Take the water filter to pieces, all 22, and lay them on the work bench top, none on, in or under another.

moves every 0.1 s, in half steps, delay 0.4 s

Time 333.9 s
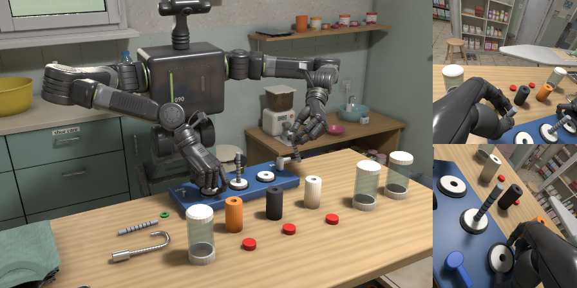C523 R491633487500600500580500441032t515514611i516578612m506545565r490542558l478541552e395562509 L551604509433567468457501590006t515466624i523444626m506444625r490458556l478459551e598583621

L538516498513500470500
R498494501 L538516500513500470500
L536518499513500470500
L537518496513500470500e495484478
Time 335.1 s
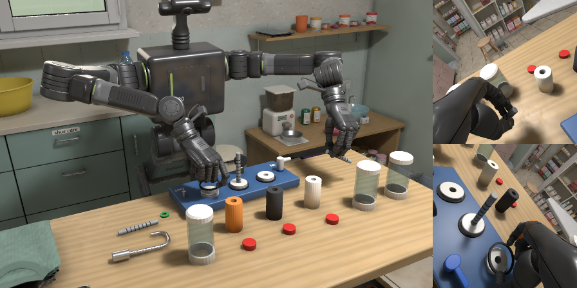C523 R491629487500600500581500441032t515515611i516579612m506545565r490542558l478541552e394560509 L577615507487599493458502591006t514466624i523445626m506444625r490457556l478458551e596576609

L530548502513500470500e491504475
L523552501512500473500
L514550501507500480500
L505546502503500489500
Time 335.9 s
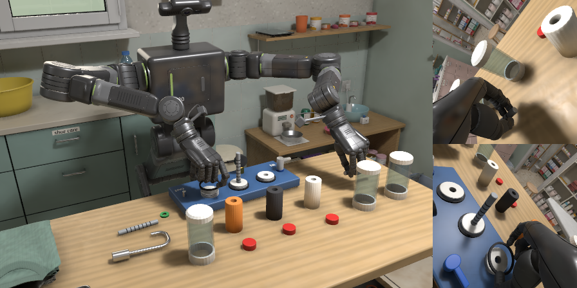C523 R491629487500600500581500441032t515515611i516579612m506545565r490542558l478541552e394560509 L590632507524597509459501591006t514466624i523445626m506444625r490457556l478458551e593577600

L500506500
hold
L498500501
L498498501
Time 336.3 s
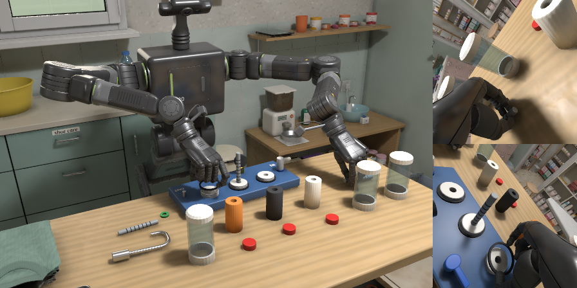C523 R491629487500600500581500441032t515515611i516579612m506545565r490542558l478541552e394560509 L591637507525596510459502591006t514466624i523445626m506444625r490457556l478458551e593579600

hold
hold
R486496496500502500500t502503499i500498499 L498498501t500492497i500504498m500504498
R475494491500504500500e481494508 Lt499500500i500501500m500501500
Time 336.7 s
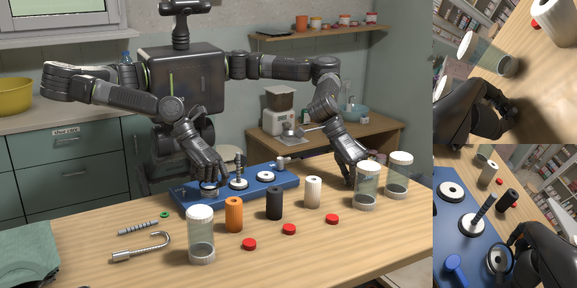C523 R491629487500600500581500441032t515515611i516579612m506545565r490542558l478541552e394560509 L591638507525596510459502591006t514466624i523445626m506444625r490457556l478458551e593580600

R462492484500506500500 Lt500501500i500499500m500499500e498496496
R453492480500508500500e462500514
R441488475500510500500t500503499i500497499 Lt500500499i500498500m500498500e496490497
R428498473501512502500e444514519 Lt500499500i499500500m500500499
R428486464499512498500 Lt500504500i500492500m500493500r500500501l500500501
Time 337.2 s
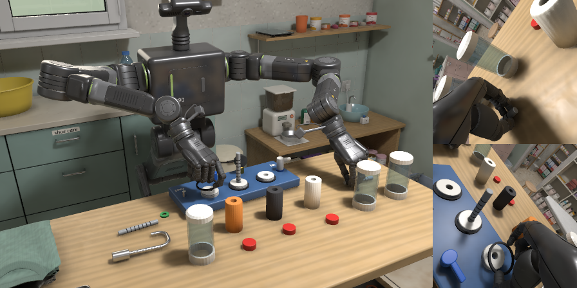C523 R488629486500600500579500439032t517515610i516579611m506545565r490542558l478541552e392559510 L591639506525596509459502591008t514467625i523445626m506444625r490457556l478458551e593581600

R425502466500512500500 Lt501505500i500492500m500493500r500502503l501502503
R426496460500512500500t499503500 Lt501504500r500503504l501503504
R426496460501512502500 Lt501500500i501495500r500502506l500501503
R429500461501512502500e462506523 Lr500501504l500501502
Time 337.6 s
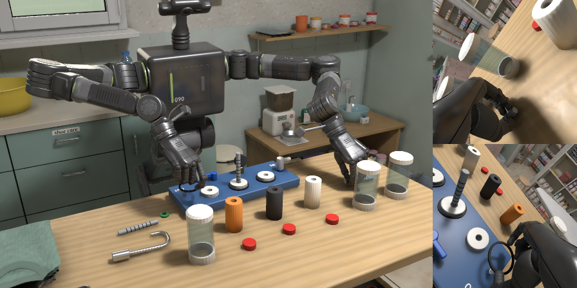C523 R475627480501600500575499434032t517515610i515579611m506545565r490542558l478541552e383558514 L591638506525596509459502591011t514468624i523443626m506442625r490457556l478458551e592579600

R432500462498512501500 Ll500500502
R434502463498512501500 Li500501500r500500502
R433504461500512500500 Lr500500502l500500502
R432506459500510500500 Lr500500502
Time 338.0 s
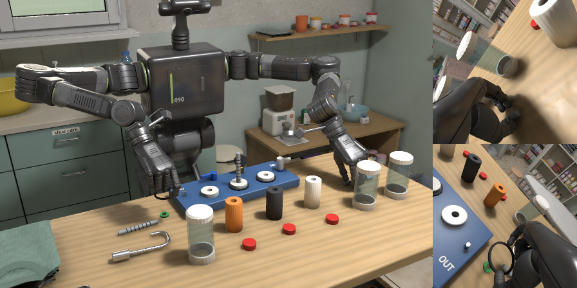C523 R461627472500600501569500428032t516515610i515579611m506545565r490542558l478541552e372563518 L590638506525596509459502591022t515472624i523435625m506435625r490460562l478460555e592580599

R429504457500512500500 Lr500500502l500500502
R430506459498512501500
R433508461498512501500e484506513 Ll501501502
R435510465500512500500
